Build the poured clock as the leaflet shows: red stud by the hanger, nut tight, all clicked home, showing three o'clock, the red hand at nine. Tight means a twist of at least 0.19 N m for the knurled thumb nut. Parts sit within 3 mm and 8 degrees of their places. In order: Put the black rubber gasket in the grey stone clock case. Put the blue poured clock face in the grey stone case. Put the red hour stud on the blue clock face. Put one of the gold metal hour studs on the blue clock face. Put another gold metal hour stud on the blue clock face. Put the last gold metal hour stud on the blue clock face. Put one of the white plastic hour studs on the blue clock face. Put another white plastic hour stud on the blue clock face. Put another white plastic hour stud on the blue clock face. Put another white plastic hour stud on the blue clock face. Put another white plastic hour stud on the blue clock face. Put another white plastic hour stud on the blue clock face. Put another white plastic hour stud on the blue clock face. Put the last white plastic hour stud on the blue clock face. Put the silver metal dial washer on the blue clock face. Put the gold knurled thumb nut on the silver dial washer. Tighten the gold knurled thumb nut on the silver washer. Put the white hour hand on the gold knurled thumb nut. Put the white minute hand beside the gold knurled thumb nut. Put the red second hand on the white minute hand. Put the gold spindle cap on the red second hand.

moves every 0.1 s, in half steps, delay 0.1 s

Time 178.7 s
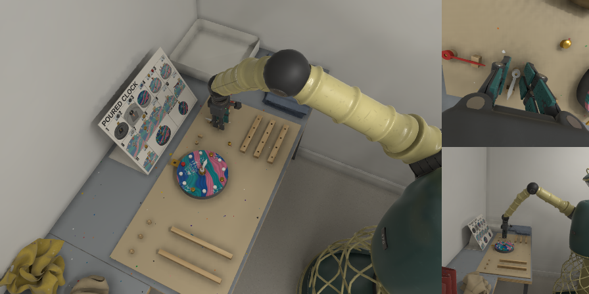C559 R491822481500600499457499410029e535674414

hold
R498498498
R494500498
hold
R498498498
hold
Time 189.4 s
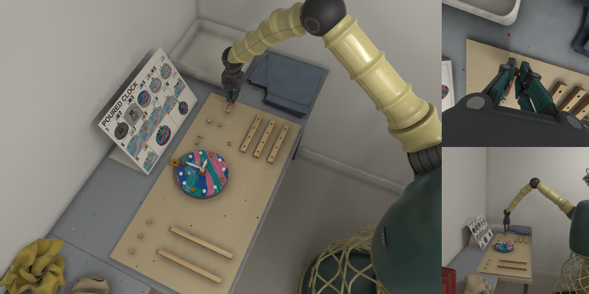C559 R504809508500600500590500457011e562660454

R478424433
R471446412
R465468402500498500500e489468435
R465488398e483480437
R465496398e477486437
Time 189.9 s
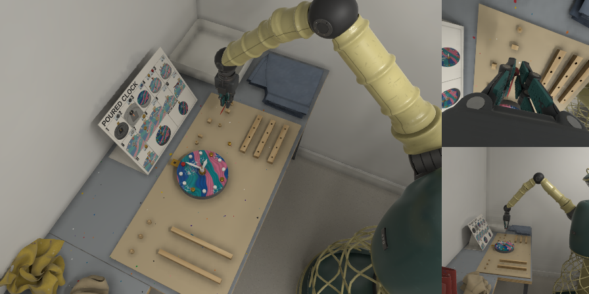C559 R495797483500600500590500457011e560649436

R465498396e475490437
R465498396500498500500e477492435
R465500396e479496435
R465500398e479496435
R465500398e479498435
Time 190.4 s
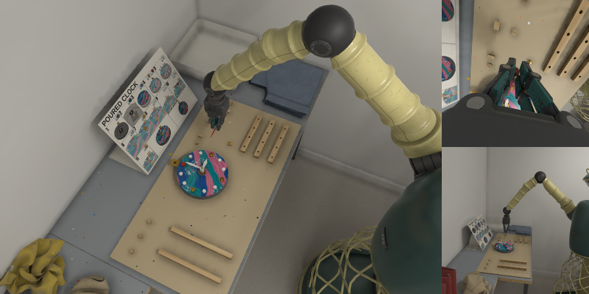C559 R485797455500600500591500458011e554647418

R463500396e481500435
R463500396e482502433
R465500398500498500500e483504435
R469506408
R474514421
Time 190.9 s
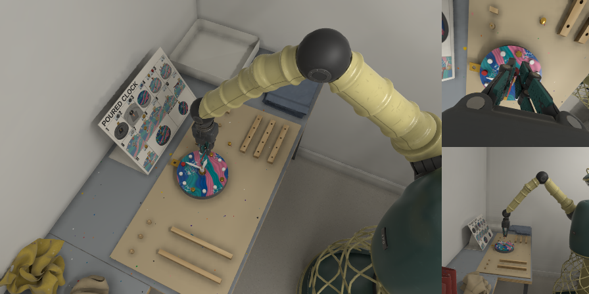C559 R477797431500600501591500459011e549648400

R481518443
R486518463
R493512482
hold
hold
